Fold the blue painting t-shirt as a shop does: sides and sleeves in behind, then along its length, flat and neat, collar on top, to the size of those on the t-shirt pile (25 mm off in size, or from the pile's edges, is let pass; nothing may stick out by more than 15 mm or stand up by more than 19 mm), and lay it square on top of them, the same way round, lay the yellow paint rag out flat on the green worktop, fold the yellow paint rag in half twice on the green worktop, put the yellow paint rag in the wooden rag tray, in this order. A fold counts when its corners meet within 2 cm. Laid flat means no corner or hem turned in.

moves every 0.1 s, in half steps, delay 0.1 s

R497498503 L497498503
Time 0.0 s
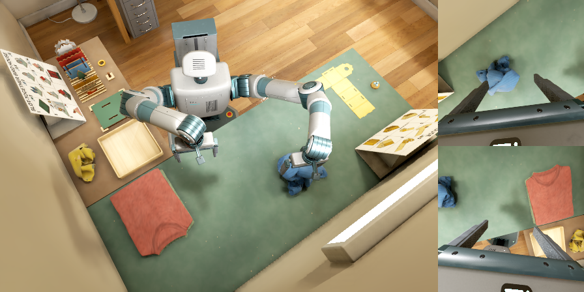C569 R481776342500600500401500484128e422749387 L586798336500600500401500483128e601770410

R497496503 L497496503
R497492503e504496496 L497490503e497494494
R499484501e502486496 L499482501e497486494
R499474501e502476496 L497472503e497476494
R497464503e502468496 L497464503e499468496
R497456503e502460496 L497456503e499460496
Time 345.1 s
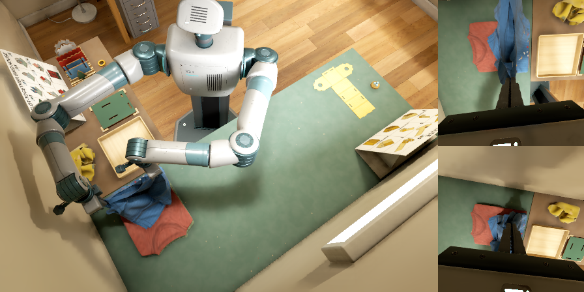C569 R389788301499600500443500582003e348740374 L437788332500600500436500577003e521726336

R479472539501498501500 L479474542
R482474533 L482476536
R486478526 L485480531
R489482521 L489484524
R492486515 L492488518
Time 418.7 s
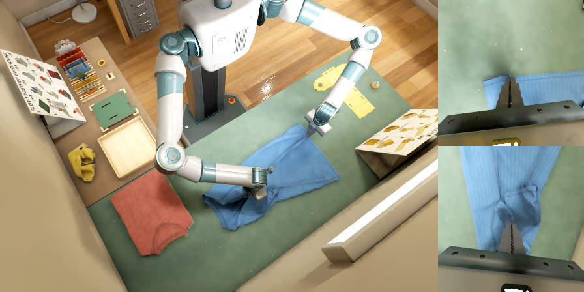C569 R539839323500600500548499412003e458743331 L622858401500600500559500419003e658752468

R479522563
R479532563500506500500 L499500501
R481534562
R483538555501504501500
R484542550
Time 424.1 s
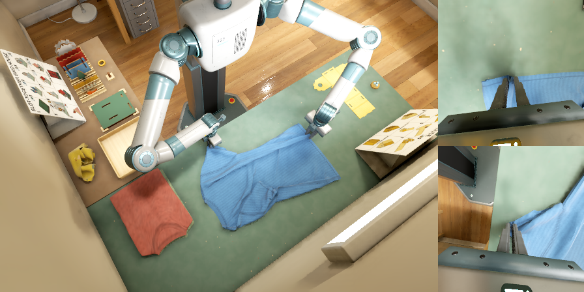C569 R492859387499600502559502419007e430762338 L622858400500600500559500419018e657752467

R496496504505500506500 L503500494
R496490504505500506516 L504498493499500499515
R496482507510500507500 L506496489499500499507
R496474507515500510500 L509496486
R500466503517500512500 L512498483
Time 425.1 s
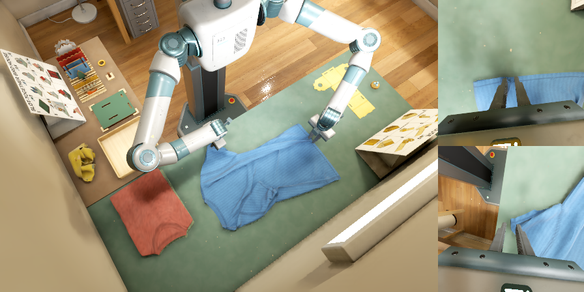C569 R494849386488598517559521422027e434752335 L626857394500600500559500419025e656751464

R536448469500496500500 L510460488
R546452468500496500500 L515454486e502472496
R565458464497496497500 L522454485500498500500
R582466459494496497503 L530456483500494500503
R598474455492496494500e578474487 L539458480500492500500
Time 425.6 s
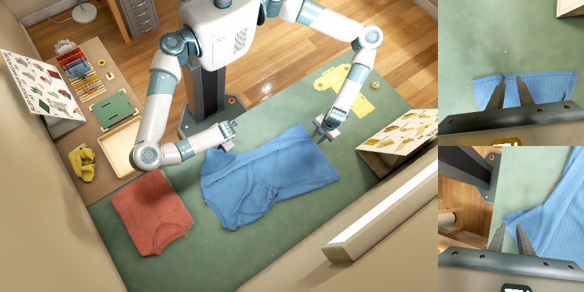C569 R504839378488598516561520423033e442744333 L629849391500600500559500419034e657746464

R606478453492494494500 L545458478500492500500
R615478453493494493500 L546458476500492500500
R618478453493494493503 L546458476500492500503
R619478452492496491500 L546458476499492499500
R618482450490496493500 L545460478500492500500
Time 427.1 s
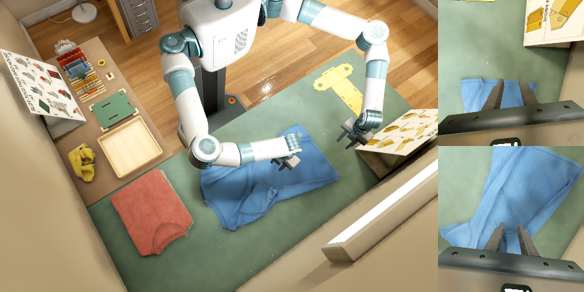C569 R571827350499600501570501428043e489738336 L653830378500600500570500428041e656738461

R497498500499500499497
R497500500
hold
hold
hold
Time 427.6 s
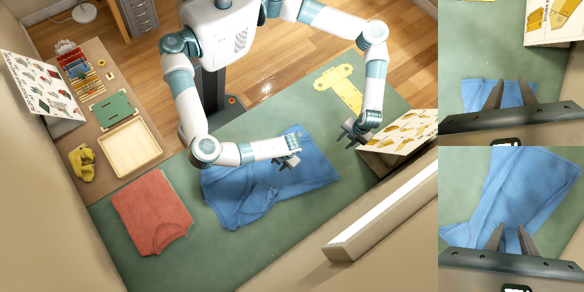C569 R571827350500600500570500428040e489738336 L653830378500600500570500428041e656738461

hold
hold
hold
R497498500 L496496501
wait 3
B500500499
B500500489
B500500472
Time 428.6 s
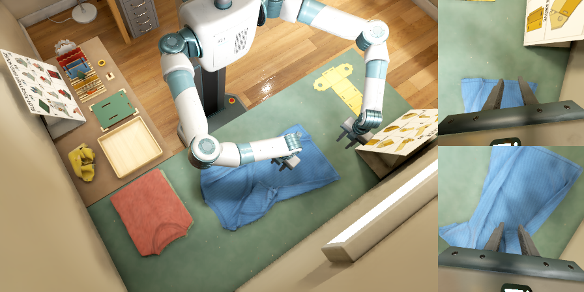C569 R570827349500600500569500428040e487738336 L652830378500600500569500428041e656738459

B500500458
B500500455
B500500464
B500500481
hold
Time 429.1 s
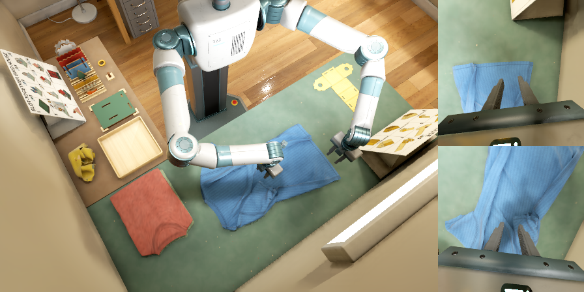C569 R551827340500600500559500419040e468738338 L635830358500600500559500419041e651738439

hold
hold
hold
hold
hold
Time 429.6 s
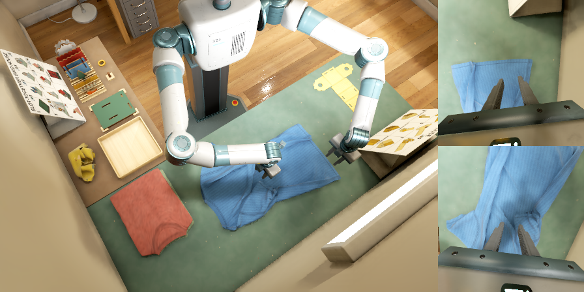C569 R551827341500600500559500419040e468738339 L636830358500600500559500419041e651738439

hold
L499498501
hold
hold
hold
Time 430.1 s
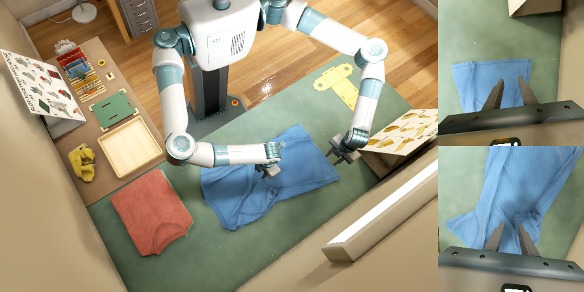C569 R551827341500600500559500419040e468738338 L636830358500600500559500419041e651738439

R497502500500498500500 L501500499
R497508500500496500500 L507504496
R499520496500492500500 L515514489
R502530493500488500503 L522524482
R503538489500486500500 L526532475
R503542489500484500495 L531536471
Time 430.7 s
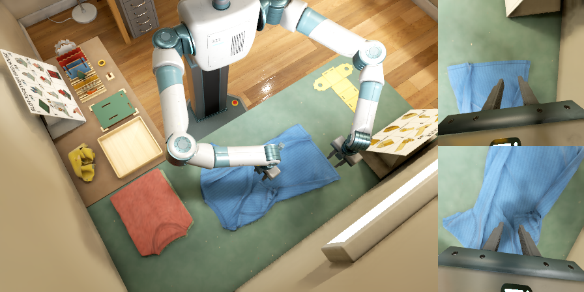C569 R551831339500600500564500423043e469741339 L640834355500600500559500419041e649741436

R503546489500484500500 L532538473
R503544489499484499496 L535538473
R503544489499484499500 L535540473
R502542490499484499500 L534540471
R502538490500484500500 L529536473
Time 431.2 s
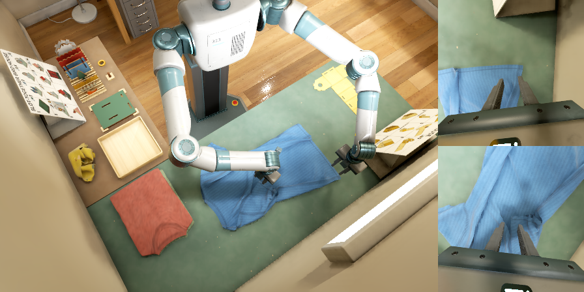C569 R553841337500600500573500431037e471748340 L647843349499600500559501419041e644748430

R500534492500486500500 L528528477
R500524494500490500503 L520520484
R500516497499494499500 L513512491
R499506499499496499496e507502502
L500500500
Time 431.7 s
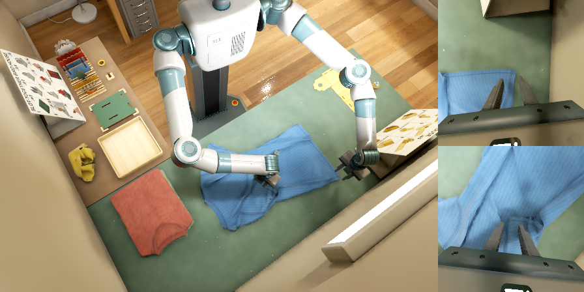C569 R553847335500600500578500437037e472751340 L652848345499600500559500419041e639753425

R499498501
hold
L499498501
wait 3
R501510501 L500510500500500500503
R503522503 L502524496500500500496
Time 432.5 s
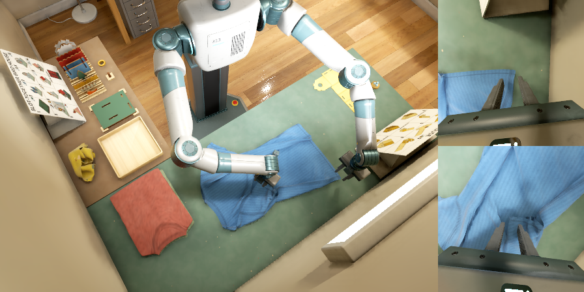C569 R553847335500600500578500437036e473751340 L652848344500600500559500419044e639753425

R504532502 L504536493
R504534502 L504536493
R501530501 L503532494
R497526503 L499526499
R496524501 L499522501
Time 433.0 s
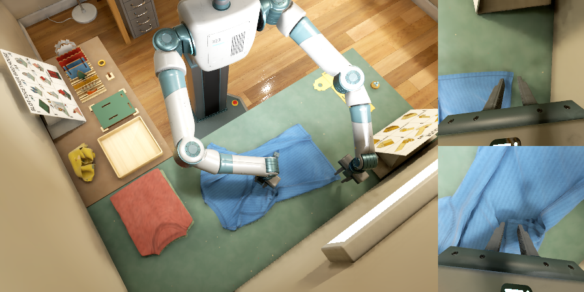C569 R554854335500600500578500437036e475755341 L653856343499600500559501419037e634759421

R496524501 L497522503
R499520501 L499520501
R501518501 L499516501
R501516501 L497514503
R500514503 L496514504
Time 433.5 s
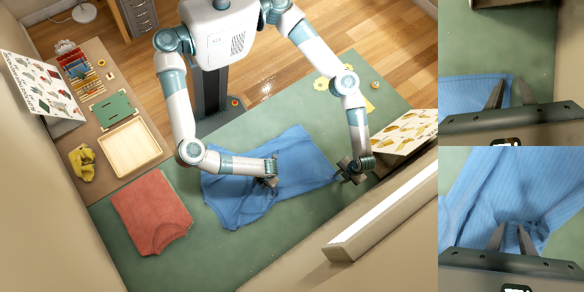C569 R554859335500600500578500437036e475759342 L654861342499600500559500419037e631763420

R499510501
R499504501500500500495 L497502503499500499495
R499500499 L497498506
R501498499500500500494 L496498507499500499494
R503498497 L494498508500500500500
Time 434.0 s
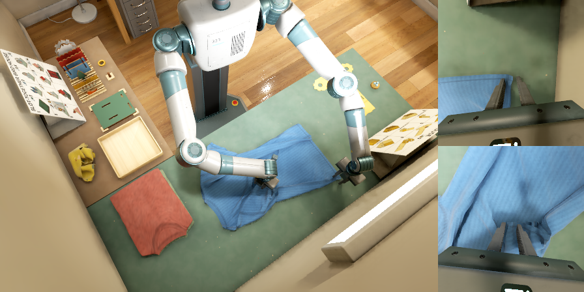C569 R554861335500600500578500437026e476760343 L653862343500600500559500419025e631763420

R503498497500500500495 L494498508500500500495
R503498497 L494498508
R501498499500500500494 L494500508500500500495
R501498499 L494500508
R503498497500500500495 L494500508500500500495
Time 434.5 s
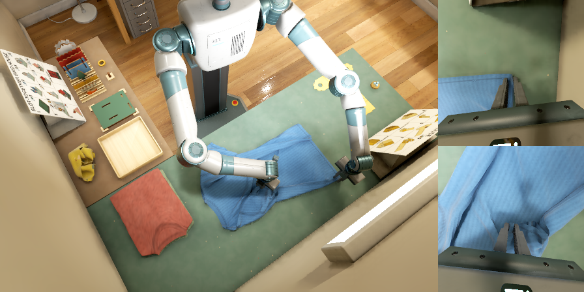C569 R555861334500600500578500437015e477760343 L653862344500600500559500419015e632763421

R503498497 L493498510
R503498497500500500497 L494500508500500500497
R503498497 L494500508
R503498497499500499495 L494500508500500500495
R504498499 L494500508
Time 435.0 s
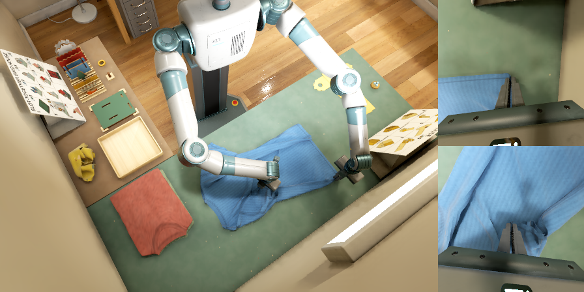C569 R556860333500600500578501437004e478760343 L652862345500600500559500419002e634762422

L494500508
hold
R499496499500502500500 L496498507
R495474488500504500500e502482496 L501492510
R489446480500508500500 L504484516
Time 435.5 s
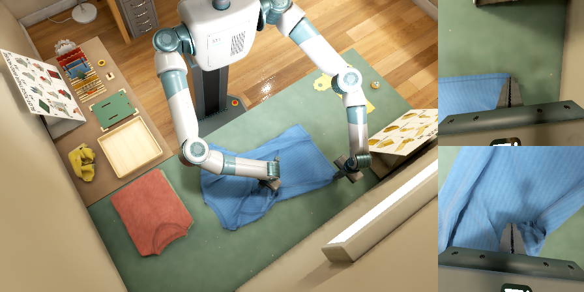C569 R557860333500600500578500437003e478759343 L651862345500600500559500419002e635762424

R488426473500510500500 L506476519
R485418473500512500500 L506472519
R485418470500512500500 L506470519
R488420467500512500500 L506472519
R495420453497512497500 L504474516
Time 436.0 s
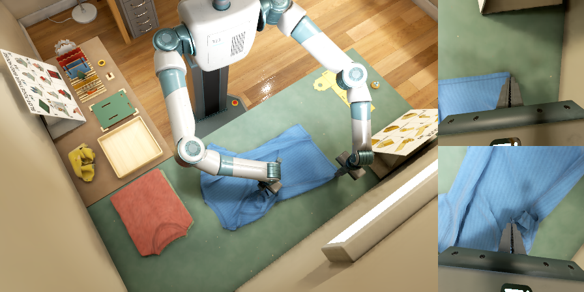C569 R555845327500600500573500431003e474750340 L653858349500600500559500419002e641758428

R499420438495512494500e497458494 L500476514
R504420428492512494500 L494478511
R508420424490512493500 L491478511
R508422424490512493500 L493478510
R510424423490512493500 L493478510
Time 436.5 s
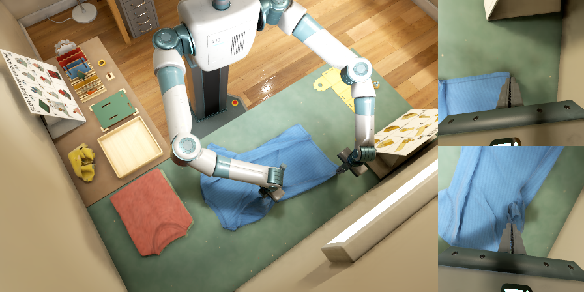C569 R555828313504600496566494425003e473741339 L653853351500600500559500419002e644754431

R510436428489510491500 L491478511
R511450432488508490500 L491480514
R511460435488506490500e513486502 L491482514
R511462435488506490500 L488484514
R514462435486506491500 L488484514
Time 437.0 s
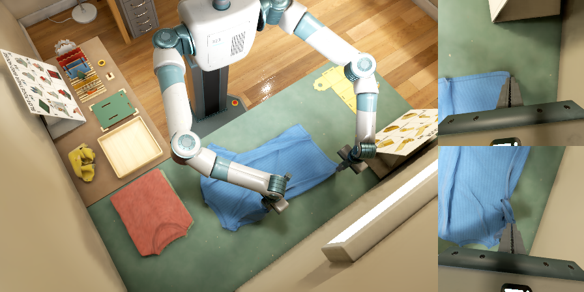C569 R558817297510599488560484422003e474736339 L652850353500600500559500419002e646752434

R513464438486506491500 L490482512
R513474447486504491500 L490484512
R510486458490502493500 L491486511
R508496465492500494500 L491490511
R508498468492500494500 L493490510
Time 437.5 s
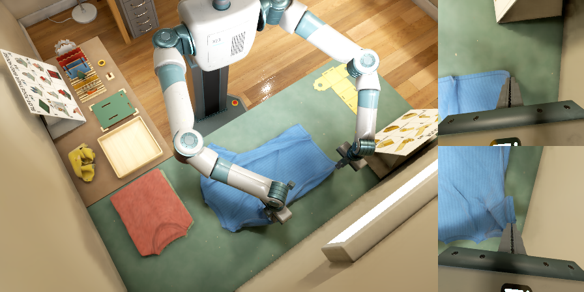C569 R561811285515597480557475422003e476735340 L650847356500600500559500419002e649749437

R510498469492500494500 L491490508
R509496472493500496500 L493490507
R506496480 L494492505
hold
R499498499
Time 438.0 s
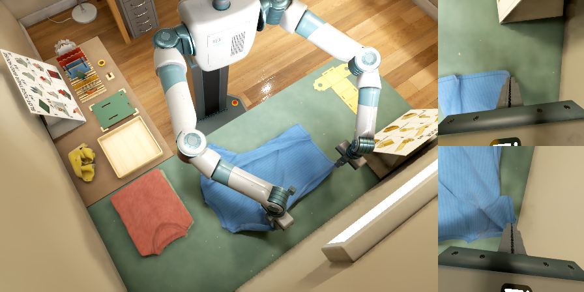C569 R563811279518595476556470423003e479737341 L649846357500600500559500419002e649749438

R497498503499500499500 L497496503
R497498503
hold
hold
hold
hold
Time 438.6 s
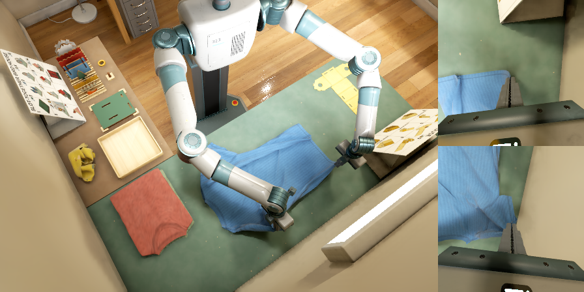C569 R563811279518595475556469423003e478737341 L649846357500600500559500419002e650748438

hold
R494498505 L497496503
R493498510501500501500 L494496505
R485496519503500503500 L493494510e499494496
R479494528506500503500e492492497 L491494514
R470494539507500504500 L487492518
R463494548510500507500 L484490521
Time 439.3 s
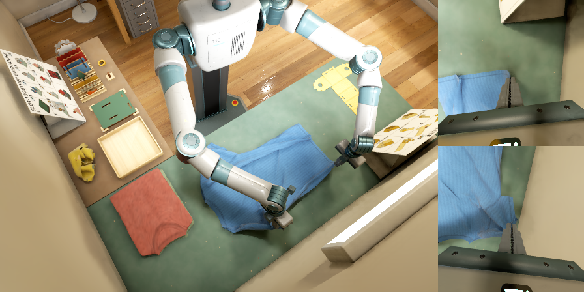C569 R561811282517596477557472423003e475735340 L648845358500600500559500419002e651746439

R454496559514500509500 L479490525
R447496566515500510500 L478490529
R445504570517500512500e466492496 L475492532
R442514573517500512500 L475498532
R442526573518500513500 L476502530
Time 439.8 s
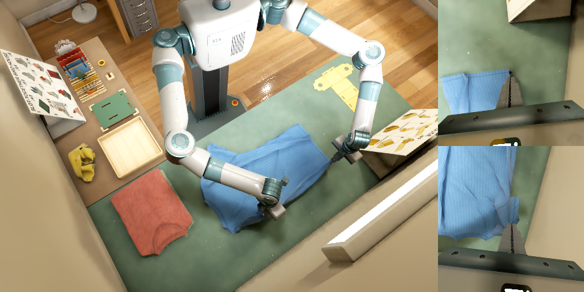C569 R552811295510599486558483421003e466733338 L644844364500600500559500419002e654745444

R444534572518500513500 L478506529
R444544572518500513500 L478510529
R447550572517500512500 L478512529
R447558572512500508500e468526497 L478516529
R448564570 L478518529
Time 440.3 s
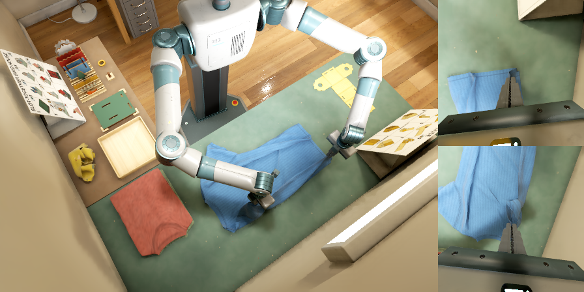C569 R540820310501600498559498419003e458737337 L639846370500600500559500419002e656745448

R448570570 L478520529
R449572569 L479520530
R450574566 L479522530
R451576565 L479522528
R450580563e466540504 L479524525
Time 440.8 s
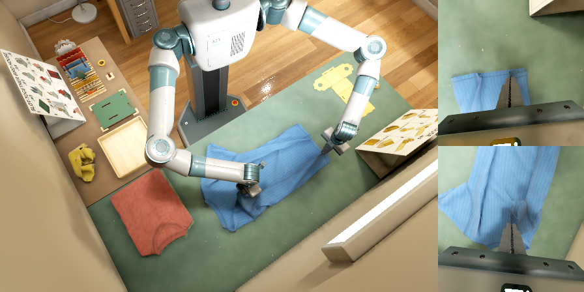C569 R530836324500600499559499419003e448744338 L635851376500600500559500419002e657747451

R450578560 L481522523
R454568554 L485522522
R460558545 L488518519
R470544536 L490514515
R479536528501500501500 L491512511
